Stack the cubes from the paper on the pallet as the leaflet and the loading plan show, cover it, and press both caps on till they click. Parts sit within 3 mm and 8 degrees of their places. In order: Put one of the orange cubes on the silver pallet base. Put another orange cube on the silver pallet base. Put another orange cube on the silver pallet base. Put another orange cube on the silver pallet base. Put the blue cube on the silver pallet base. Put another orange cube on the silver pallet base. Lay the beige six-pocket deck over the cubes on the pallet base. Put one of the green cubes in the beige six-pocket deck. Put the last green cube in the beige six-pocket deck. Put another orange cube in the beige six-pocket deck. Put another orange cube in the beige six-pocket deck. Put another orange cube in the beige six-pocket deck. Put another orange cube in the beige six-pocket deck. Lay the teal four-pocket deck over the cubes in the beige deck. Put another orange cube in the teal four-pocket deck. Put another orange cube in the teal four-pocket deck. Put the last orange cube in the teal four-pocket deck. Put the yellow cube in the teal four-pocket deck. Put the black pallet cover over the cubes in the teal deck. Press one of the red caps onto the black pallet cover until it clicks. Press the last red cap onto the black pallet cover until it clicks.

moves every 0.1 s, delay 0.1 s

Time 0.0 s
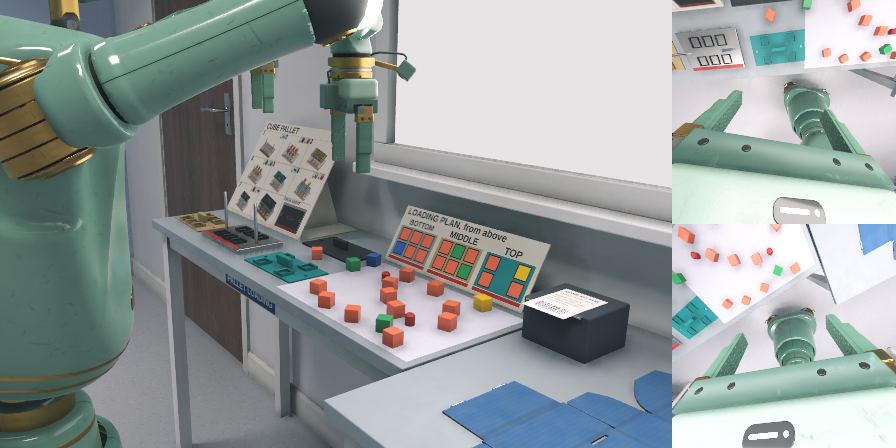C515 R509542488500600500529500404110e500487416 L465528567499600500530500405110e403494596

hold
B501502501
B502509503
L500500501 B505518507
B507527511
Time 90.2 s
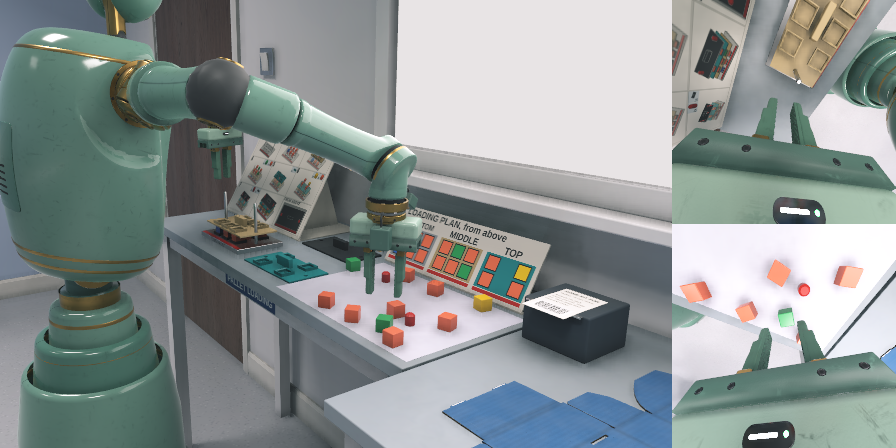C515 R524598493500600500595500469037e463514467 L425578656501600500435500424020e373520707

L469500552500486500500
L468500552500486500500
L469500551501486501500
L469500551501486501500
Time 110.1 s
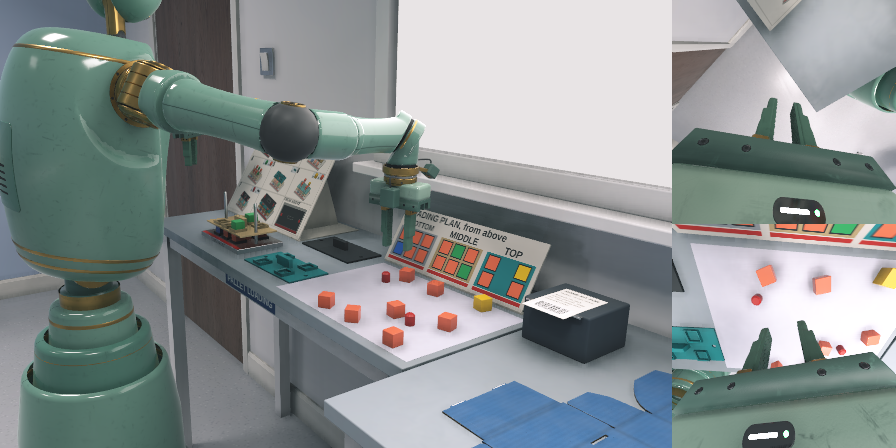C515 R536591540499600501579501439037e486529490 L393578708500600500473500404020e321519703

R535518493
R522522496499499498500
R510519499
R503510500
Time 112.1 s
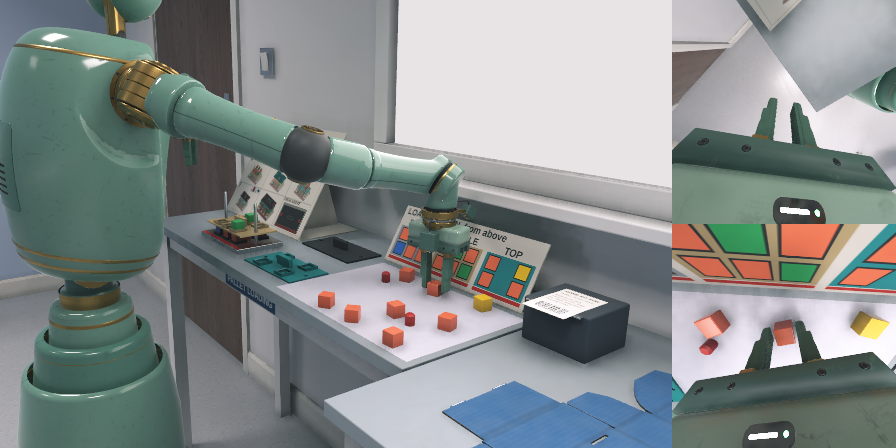C515 R552611536500600500578500437024e490540503 L393578708500600500473500404020e321519703

hold
hold
R500500500500500500492
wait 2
R499487500
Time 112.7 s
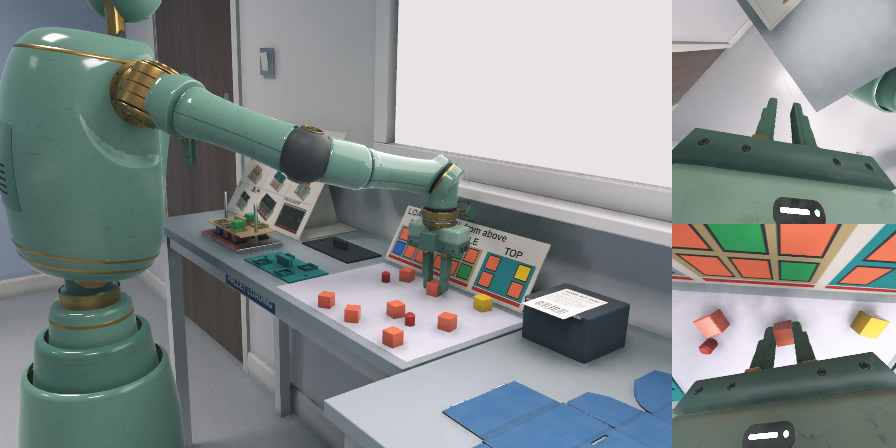C515 R552611536500600500578500437024e490540503 L393578708500600500473500404020e321519704

R498474501
R494465503 L499499500
R488464506
R479467510
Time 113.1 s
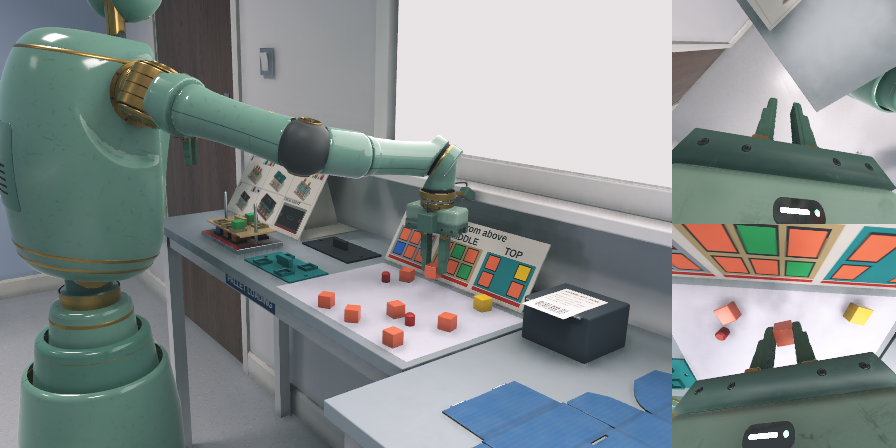C515 R550600537501600500578500437024e490536500 L393578708500600500473500404020e321519703

R471473515
R463481520500501501500
R457487524500502501500
R452493526500503501500
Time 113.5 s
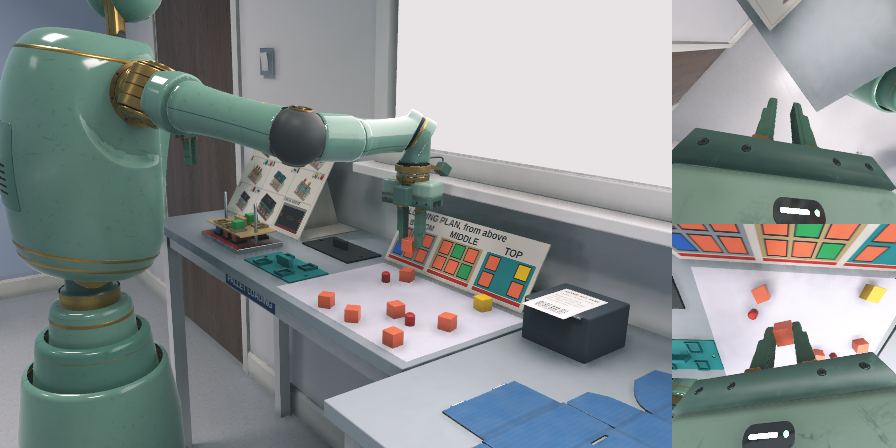C515 R538590544501600500577499436024e488531493 L393578708500600500473500404020e321519703

R449498527500503502500
R448500528500503502500
R449500528500504501500
R449500528500504501500
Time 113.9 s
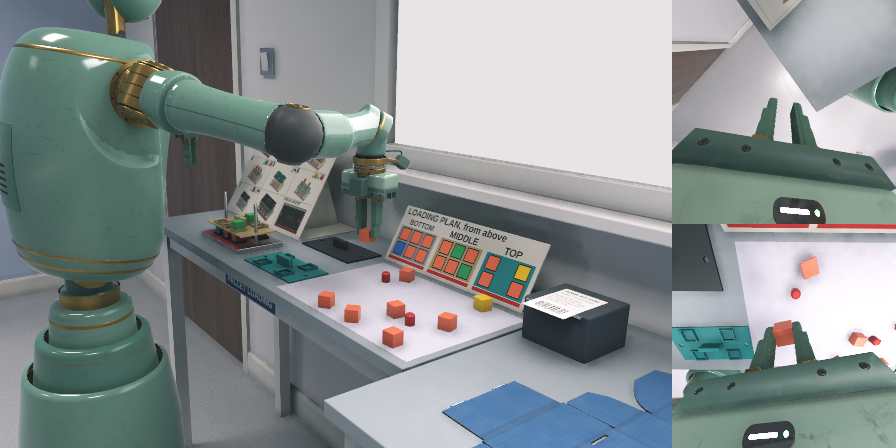C515 R515589558501600500573499432024e486530491 L393578708500600500473500404020e321519703

R448500529500504501500
R449500529500504501500
R449500529500504501500e511504521
R449500529500504501500e513504528
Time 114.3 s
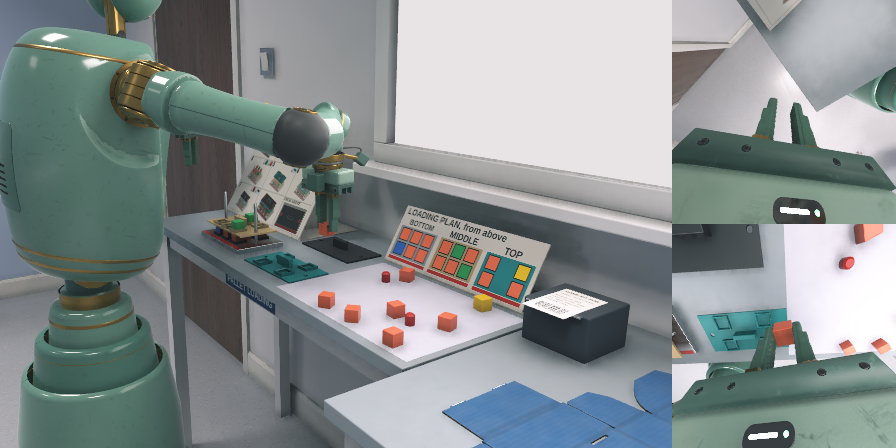C515 R496589568501600500570499428024e489532495 L393578708500600500473500404020e321519703

R450500530500504501500
R452500533500503501500
R454499535500503500500
R456499537500504500500
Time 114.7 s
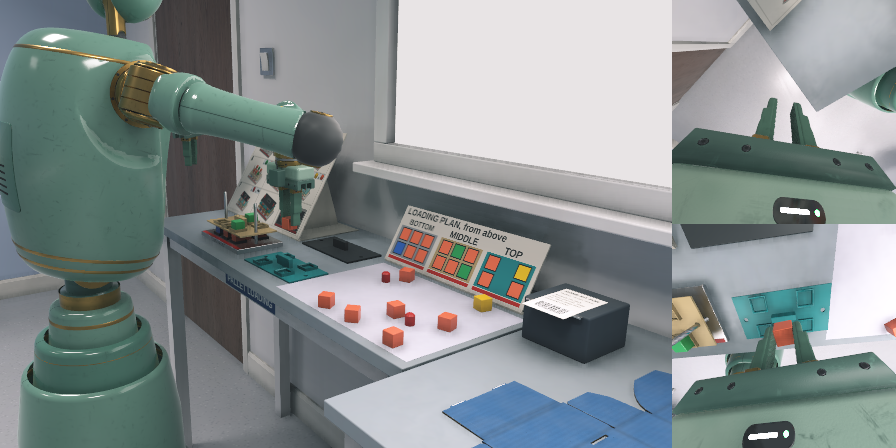C515 R476589582500600500566500425024e494534509 L393578708500600500473500404020e321519704

R458499539500504500500
R460500541500504501500
R461499543501504501500e497504562
R464499544501504500500e491504561
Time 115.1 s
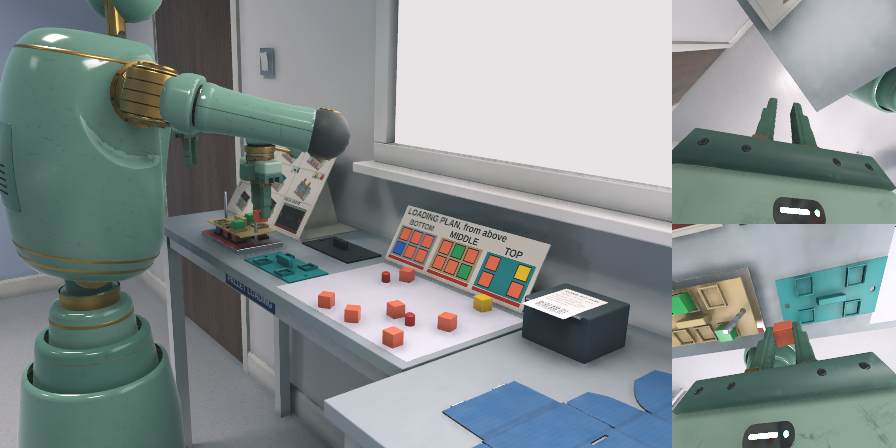C515 R459589598500600499561499421024e497535535 L393578708500600500473500404020e321519704

R465500545501503500500e486502559
R466500545501502500500e483501556
R468501542501502500500e480502550
R475503534
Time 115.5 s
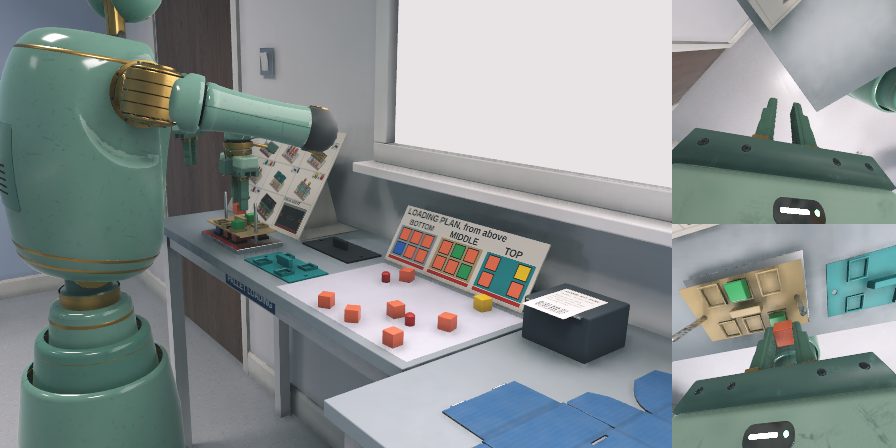C515 R444589617501600499558499419024e492535560 L393578708500600500473500404020e321519704

R481503525
R490502514
hold
R500500500
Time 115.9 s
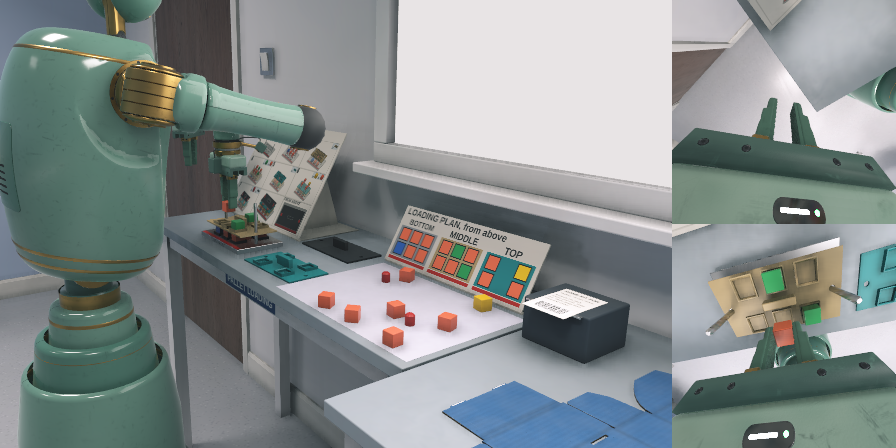C515 R437590626500600500557499418024e485536573 L393578708500600500473500404020e321519703

R500500499
hold
hold
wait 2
R500507500
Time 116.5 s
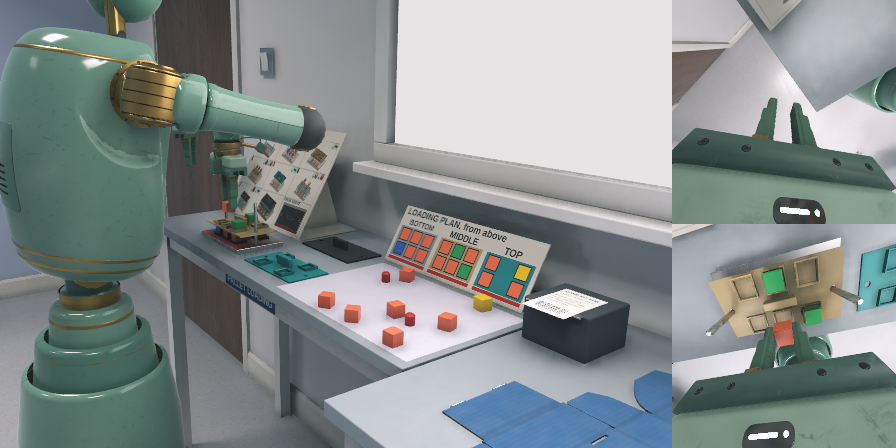C515 R437590626500600500557500418024e485536573 L393578708500600500473500404020e321519703

R501514501
R500516501
R500515500
R500512500
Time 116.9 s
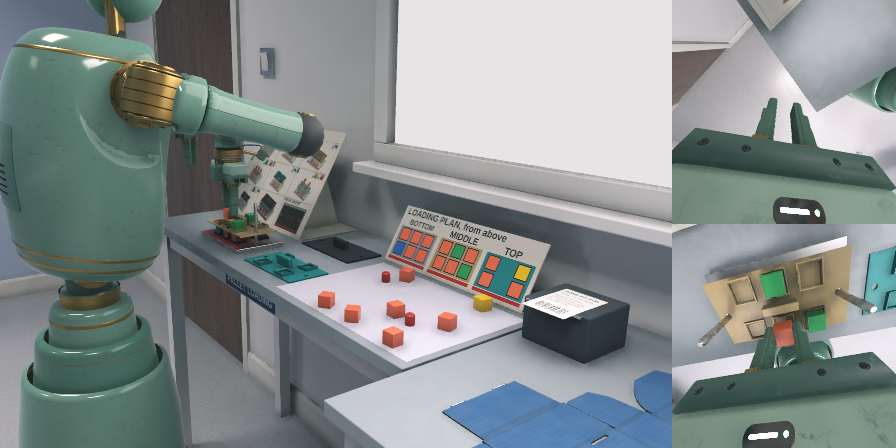C515 R437596626500600500557500418024e485539572 L393578708500600500473500404020e321519703

R500510499
R500507500
R500506500
Re498507498
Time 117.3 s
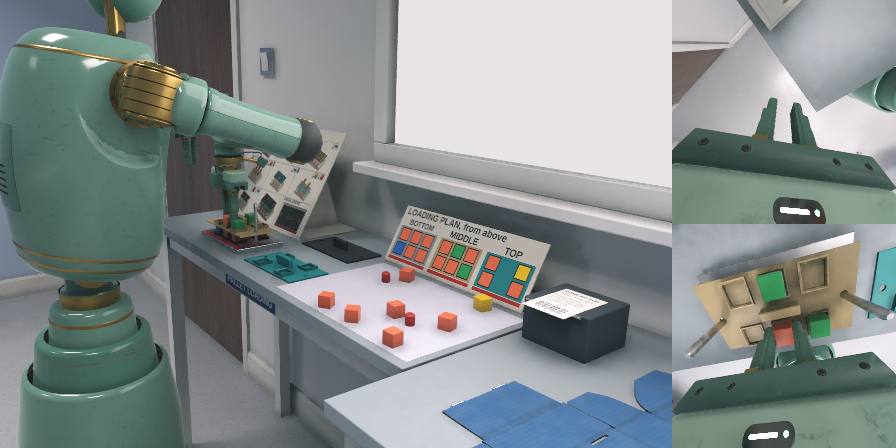C515 R437600626500600500557500418024e484543572 L393578708500600500473500404020e321519703

hold
hold
hold
R500500500500500500515
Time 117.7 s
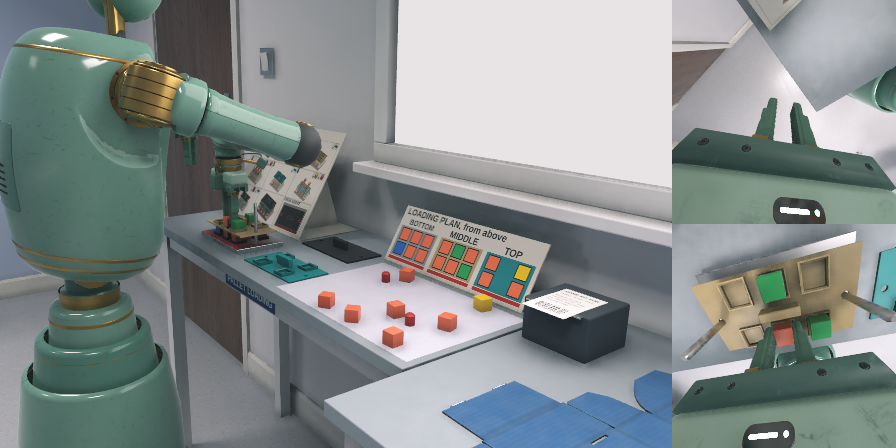C515 R437600626500600500557500418024e483544571 L393578708500600500473500404020e321519703

R500500500500500500507
hold
hold
R500494499
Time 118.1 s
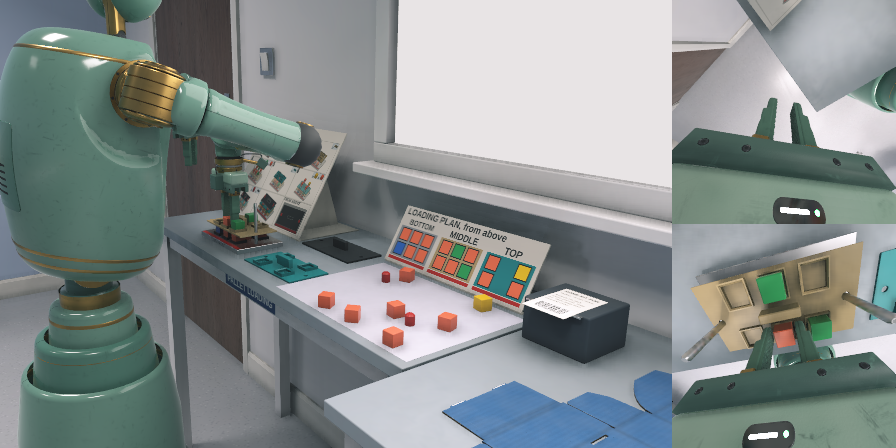C515 R437600626500600500557499418031e483544571 L393578708500600500473500404020e321519703

R501484498
R505478492
R511479481
R518485468500499500506
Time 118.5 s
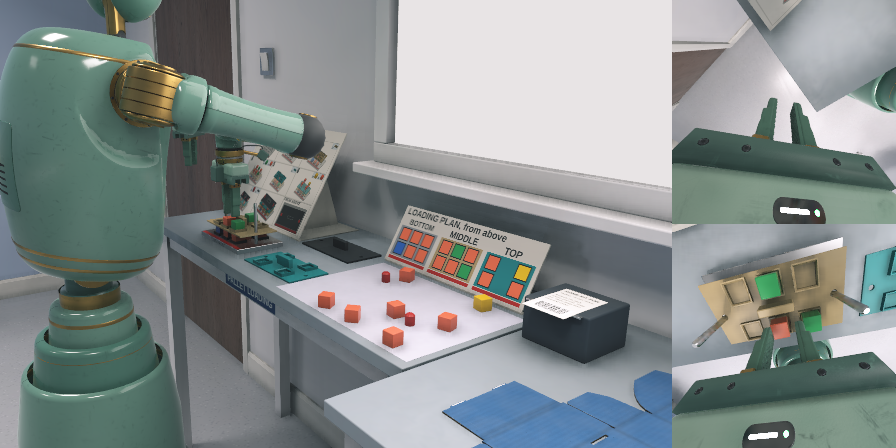C515 R439594624500600500557500418031e485540571 L393578708500600500473500404020e321519703

R525492458500497500500e521496456
R530497453499495500500e520502445
R534499452499494500500e516502439
R537500454499493500500e511500435
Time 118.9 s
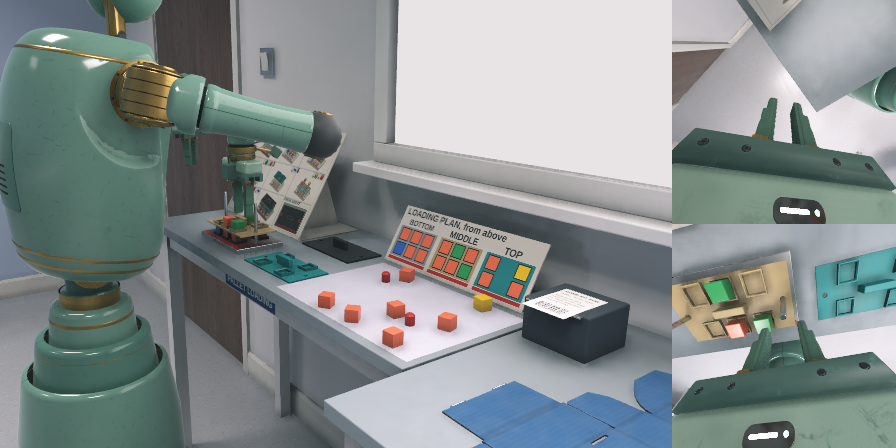C515 R452591604500600500562500422037e495537547 L393578708500600500473500404020e321519703

R540500457500493500500e505500435
R543501459499493500500
R545501462499493500500
R546500464500493500500
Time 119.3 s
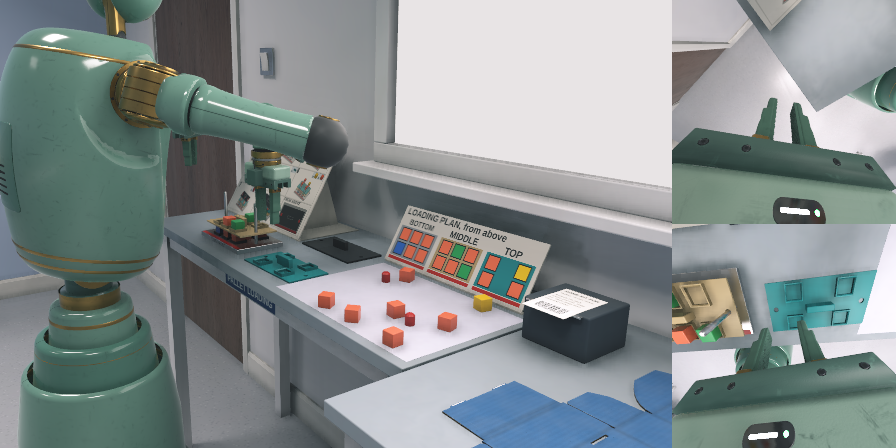C515 R467591589500600500569500428037e497537527 L393578708500600500473500404020e321519703

R547500465500493500500
R548500466500493500500
R549500468500493500500
R550500469500494499500
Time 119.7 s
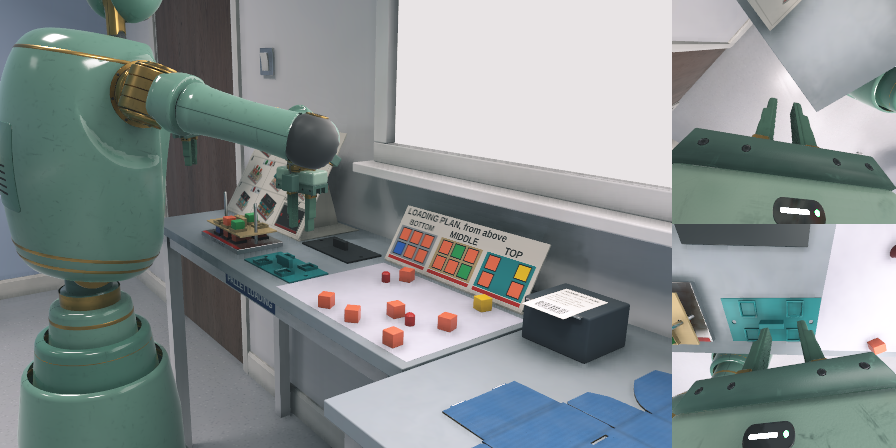C515 R487591575499600501576501435037e492534505 L393578708500600500473500404020e321519703

R551501471499494499500
R552500474499493499500
R554500477500493499500
R555500481500494499500
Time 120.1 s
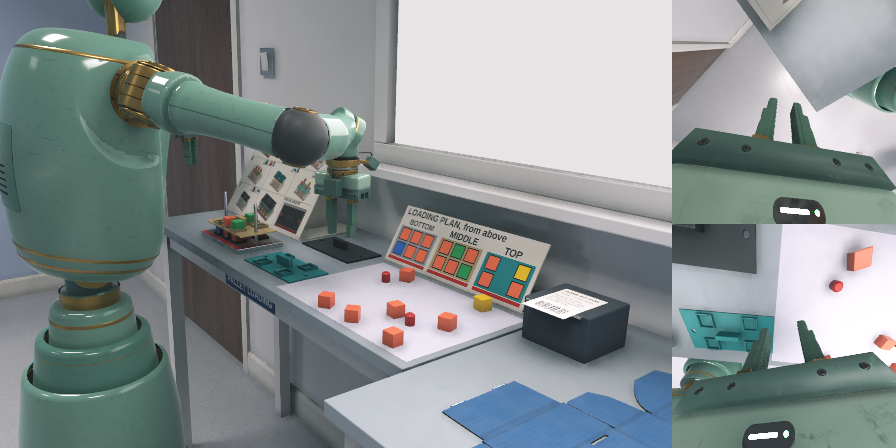C515 R509591563499600500582500443037e488532495 L393578708500600500473500404020e321519703

R556501485500494499500
R553505490500495499500
R547513494
R536519497
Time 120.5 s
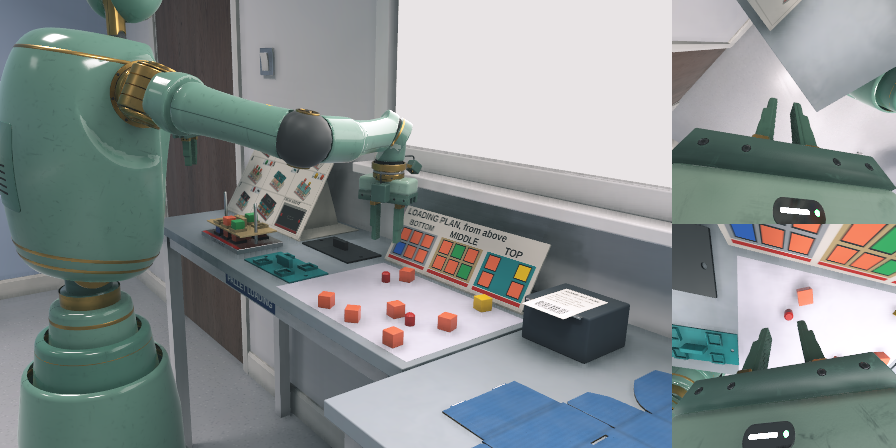C515 R534594557499600500586501449037e490534500 L393578708500600500473500404020e321519703

R523522500500500499500
R512518501
R505510502
hold
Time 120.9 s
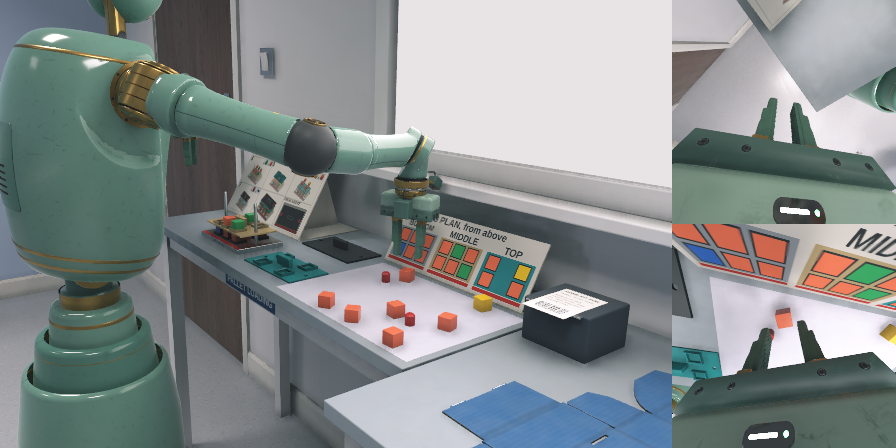C515 R540601556499600500586501450037e492537505 L393578708500600500473500404020e321519703

hold
hold
hold
R500508500500501500500
R500517500500502500500
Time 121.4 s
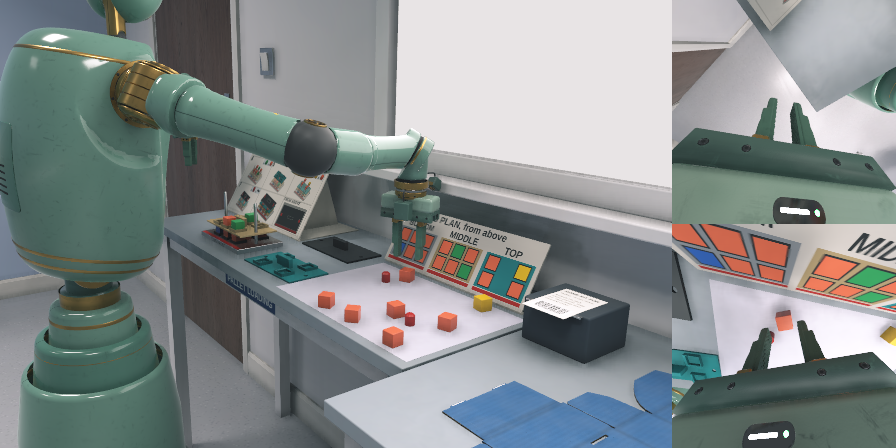C515 R541601557500600500586500449037e492537505 L393578708500600500473500404020e321519703

R499520500500502500500
R499518500
R500513500
R500509499
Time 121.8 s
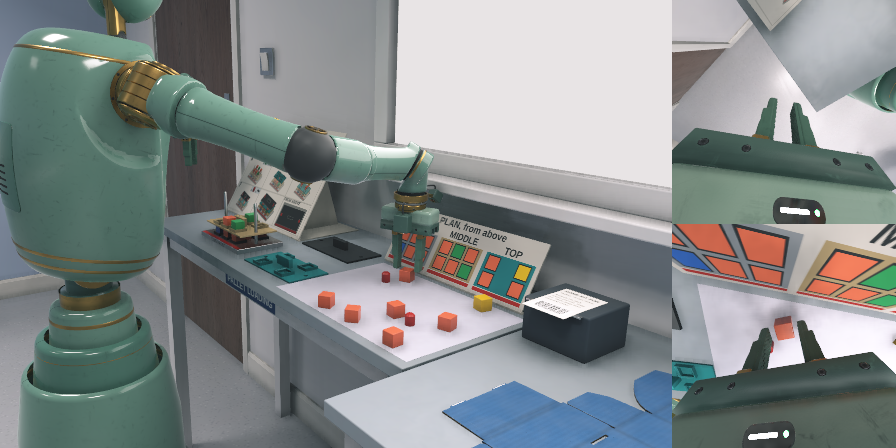C515 R541608557500600500585500448037e491540506 L393578708500600500473500404020e321519703

R500504500
hold
hold
R499500500500501500481
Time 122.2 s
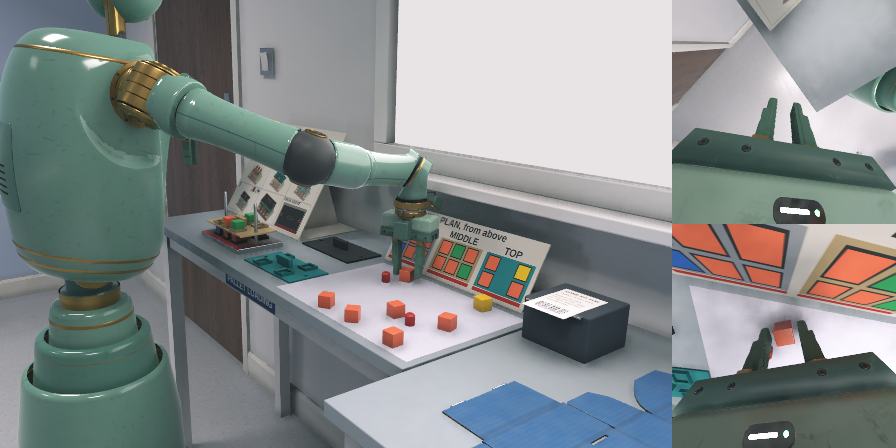C515 R541611557500600500585500448037e491541507 L393578708500600500473500404020e321519703

hold
hold
R500499499
hold
R500499500500500500492
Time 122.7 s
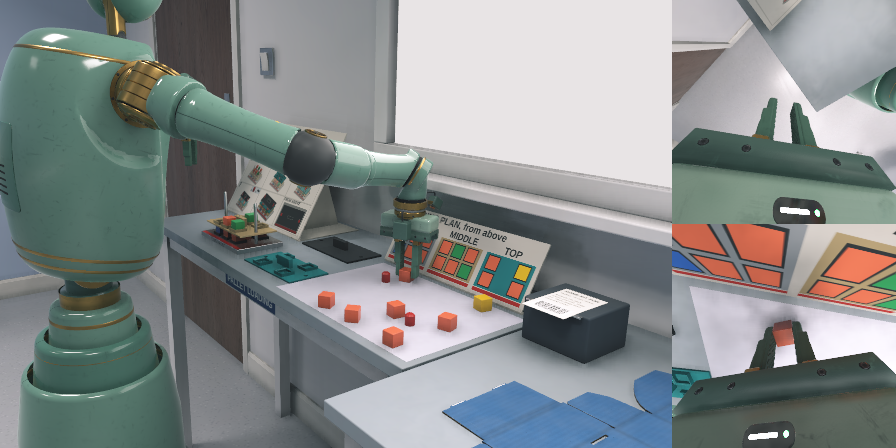C515 R541611557500600500585500447024e491541507 L393578708500600500473500404020e321519703

hold
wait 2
R499489500
R498479501
R493474504
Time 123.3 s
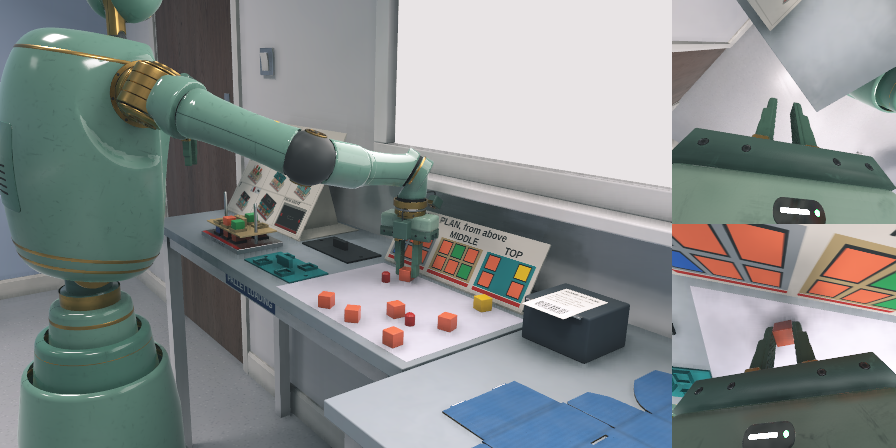C515 R540608557500600500585500447024e491540506 L393578708500600500473500404020e321519703

R486476509500500500500
R478479517500501500500
R471483523500503501500
R464487528500504501500
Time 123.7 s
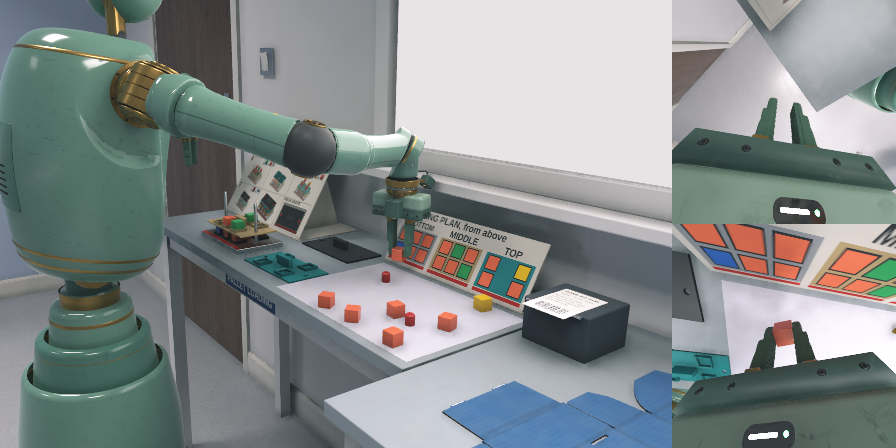C515 R535600561501600500584500446024e491537504 L393578708500600500473500404020e321519703

R460490532500506501500
R457493534500507501500
R457494534500507500500
R457495534500506500500
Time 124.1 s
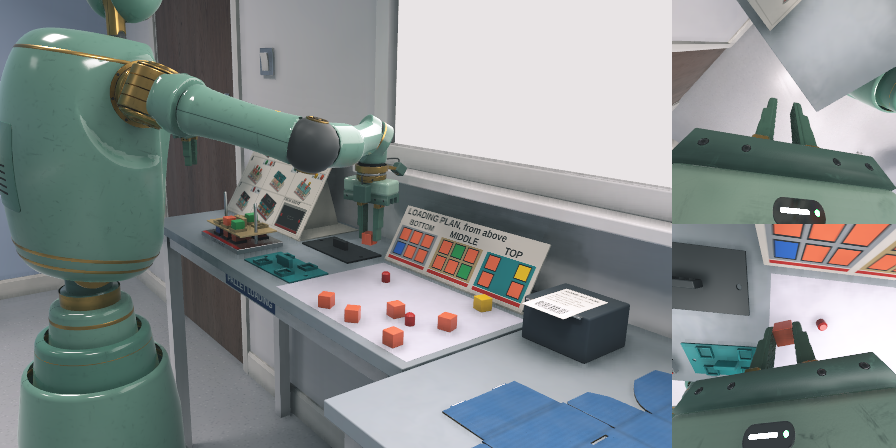C515 R519595574500600500580500439024e493536507 L393578708500600500473500404020e321519704

R457495534500506501500
R457496534500507501500
R457496534500507500500
R457496534500507500500
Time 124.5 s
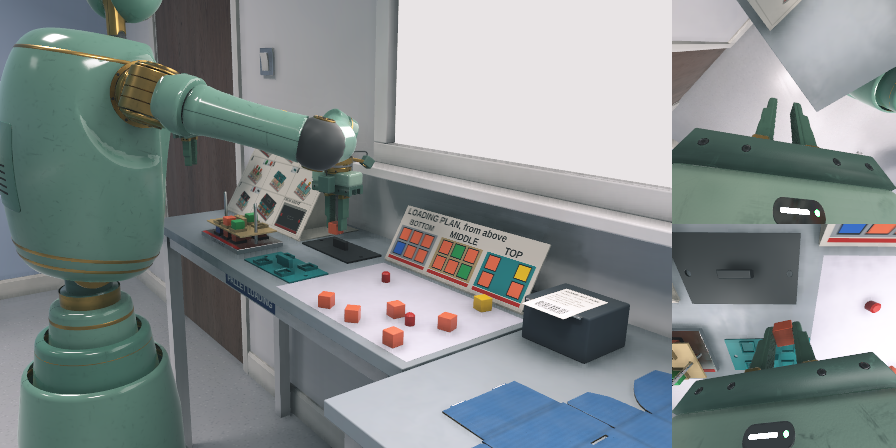C515 R499593590501600500572500431024e496537520 L393578708500600500473500404020e321519704

R457495534500507501500
R458495534500507501500
R457495534500507500500
R458495534500507500500
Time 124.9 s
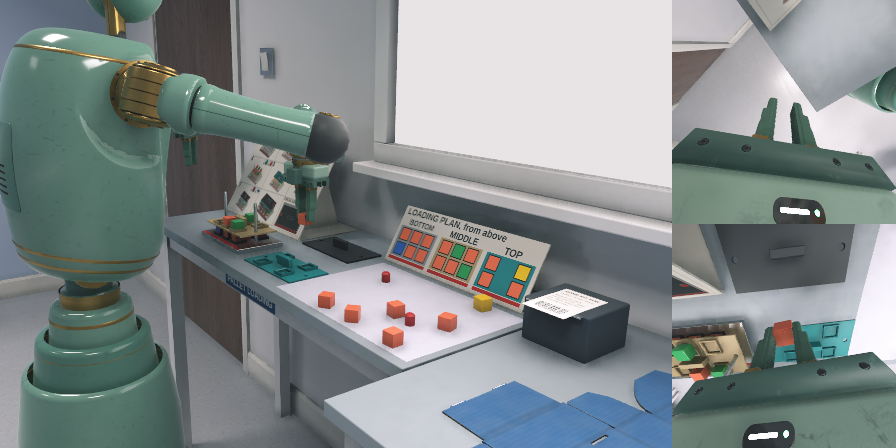C515 R483592603500600500566500425024e497536532 L393578708500600500473500404020e321519703

R458496534500506500500e494499545
R459497533501505500500e491501544
R462498530501504500500e490499540
R469499524e490500533
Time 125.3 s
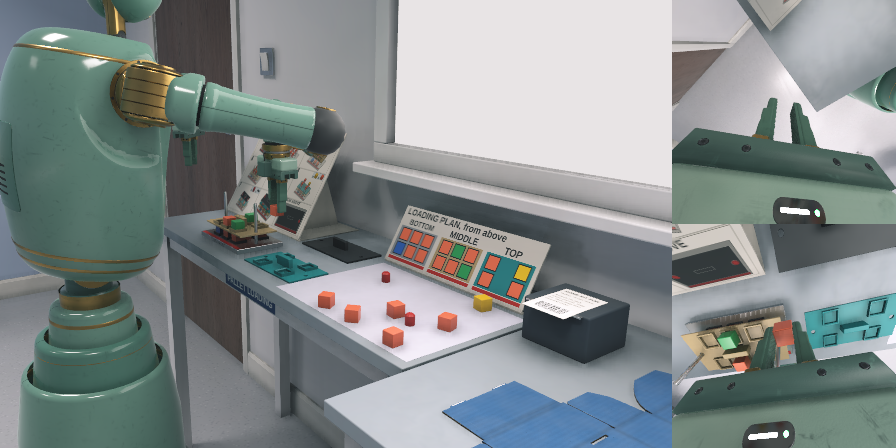C515 R464590619501600500558499419024e494535556 L393578708500600500473500404020e321519704

R477501517500501501500
R488501509
hold
hold
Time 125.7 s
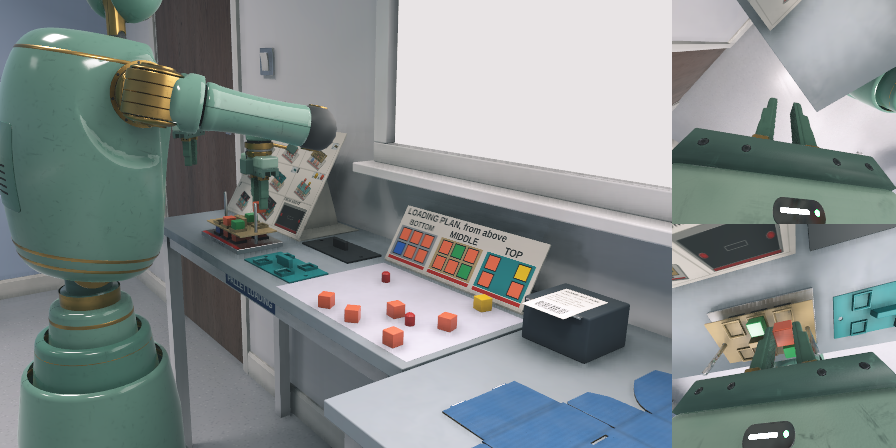C515 R456591625500600500557500418024e491535563 L393578708500600500473500404020e321519703

R500500499
hold
hold
hold
R500507500
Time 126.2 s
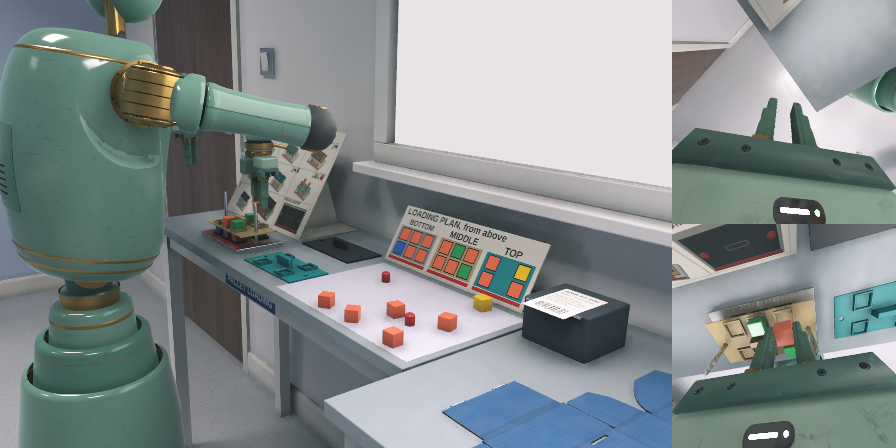C515 R456591625500600500557500418024e491535562 L393578708500600500473500404020e321519703

R500514500
R500516499
R500514499
R500512500
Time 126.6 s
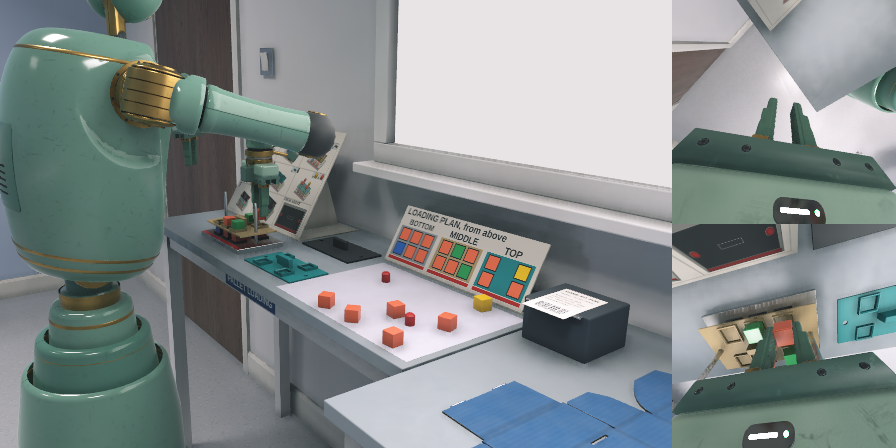C515 R456596625500600500557500418024e491538562 L393578708500600500473500404020e321519703

R499510500
R499507500
R500505500
hold
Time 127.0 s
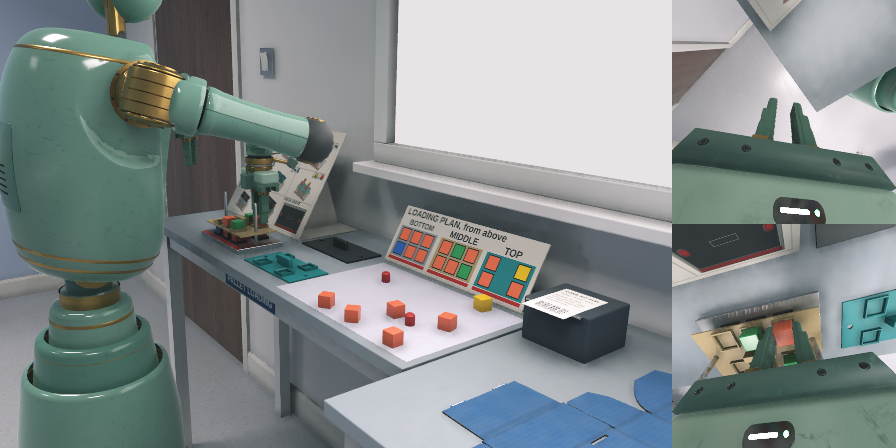C515 R456600625500600500557500418024e490541562 L393578708500600500473500404020e321519703

hold
hold
R500500499500500500514
R500500499500500500507
hold
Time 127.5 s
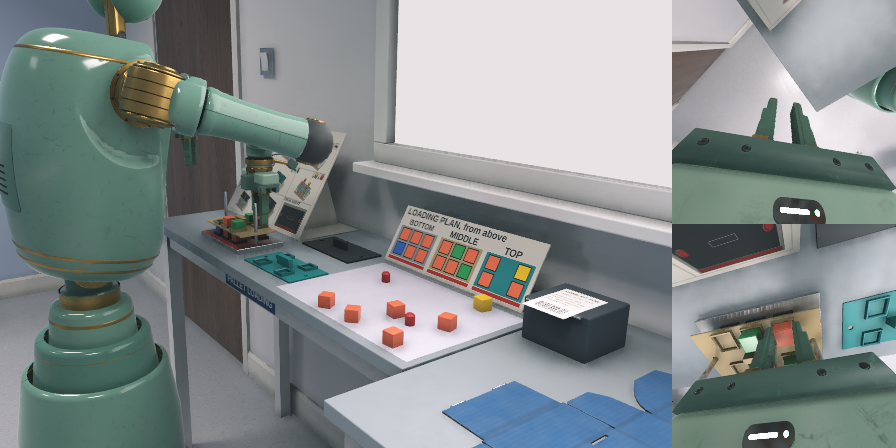C515 R456600625500600500557500418038e490542562 L393578708500600500473500404020e321519703

hold
R499498500
R500490499
R501482497
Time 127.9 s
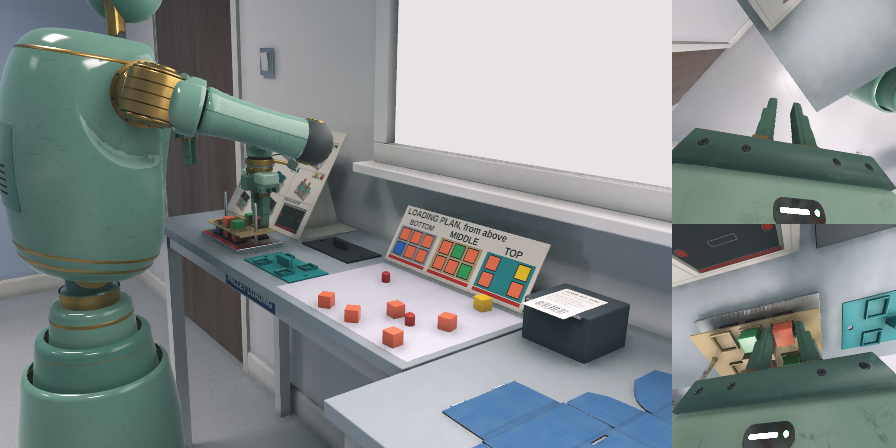C515 R456600625500600500557500418031e490541562 L393578708500600500473500404020e321519703

R506480490
R512484480500498500506
R520488468500494500500e512496464
R526492459500490500500
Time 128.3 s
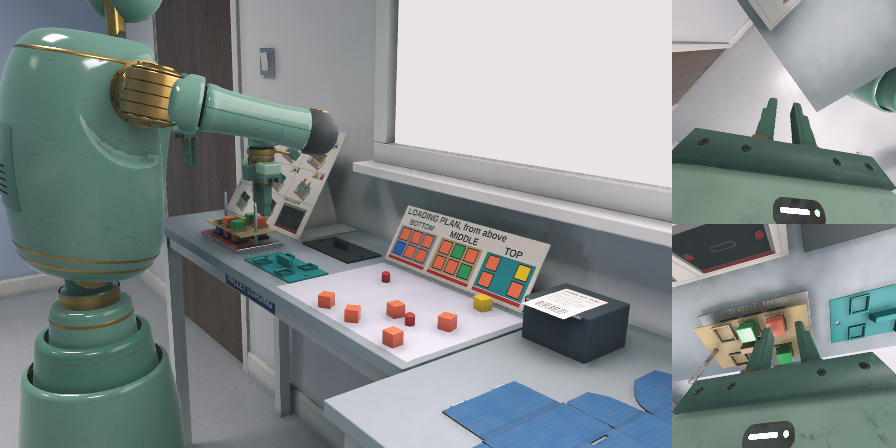C515 R460593620500600500559500419037e494536553 L393578708500600500473500404020e321519703

R528496455500486500500
R528498455500483500500
R528499456499482500500
R528500455499482500500
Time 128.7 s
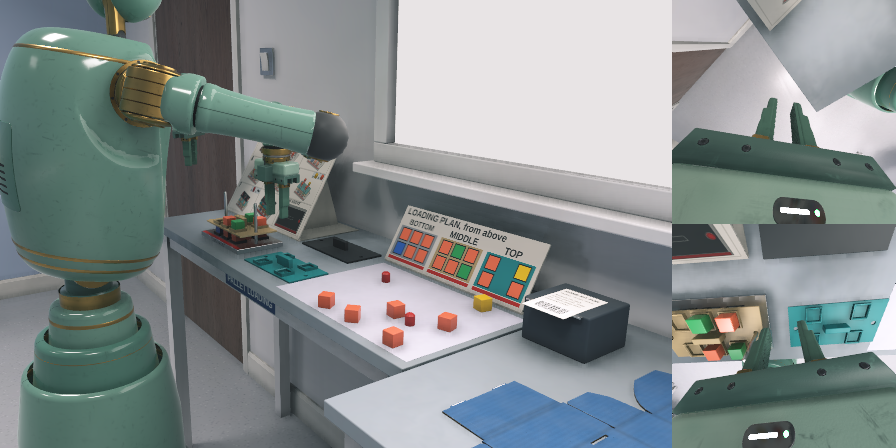C515 R470591604500600501572501431037e497536536 L393578708500600500473500404020e321519703

R528500455499481500500e494502447
R528500455500481500500
R528500456500482500500
R528500456500482500500
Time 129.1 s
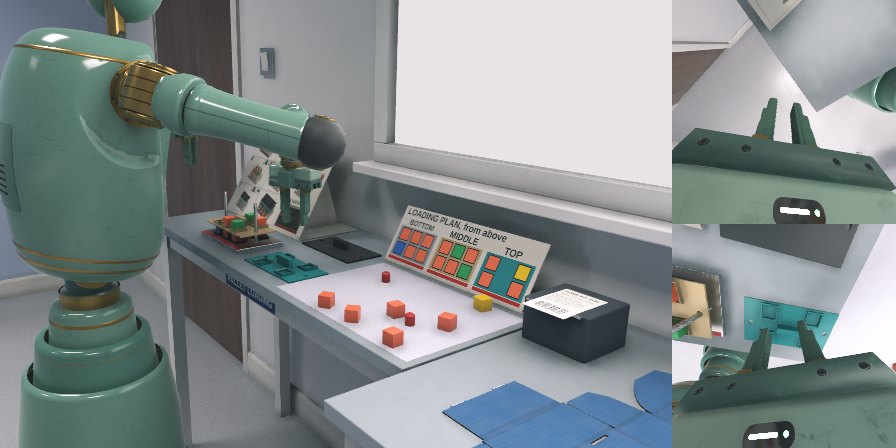C515 R483591582500600501590501456037e493535508 L393578708500600500473500404020e321519703

R527500456499481500500
R527500456500481500500
R528500456500482499500
R528500456500482499500
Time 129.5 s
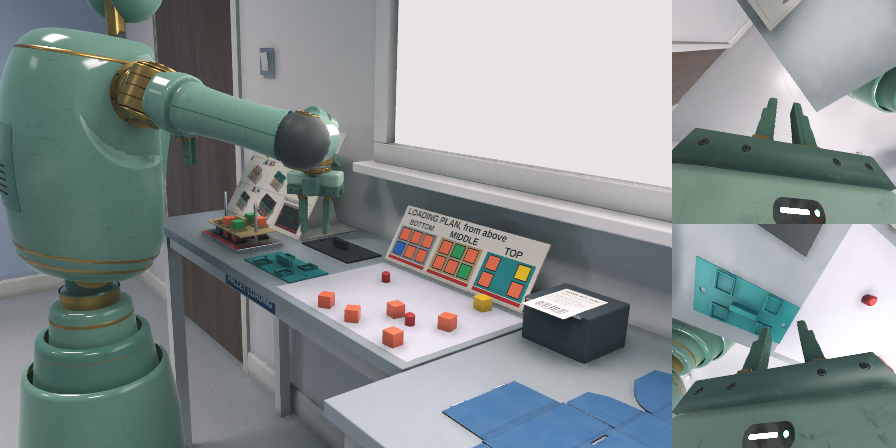C515 R494591566499600500598501478037e488532494 L393578708500600500473500404020e321519703

R528500456500481500500
R528500457500481500500
R528500456500482499500
R528500456500482499500
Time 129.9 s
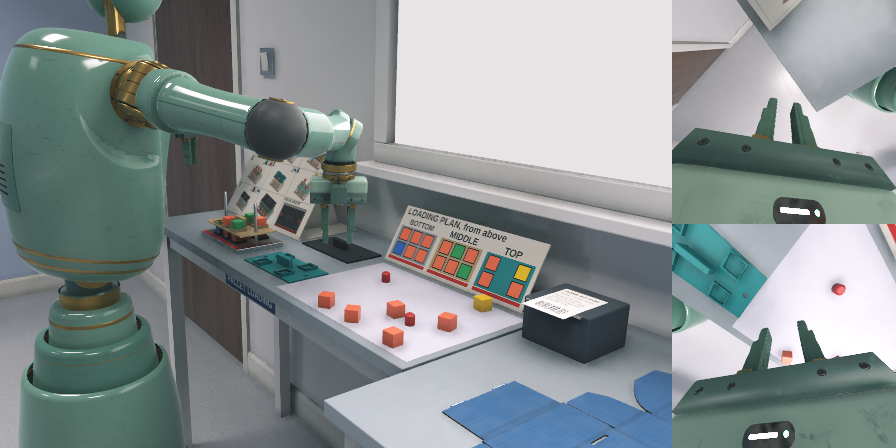C515 R506591548499600500600501505037e480527481 L393578708500600500473500404020e321519703

R528500456500481499500
R528501456500481499500
R528503456500482499500
R528505457500484500500
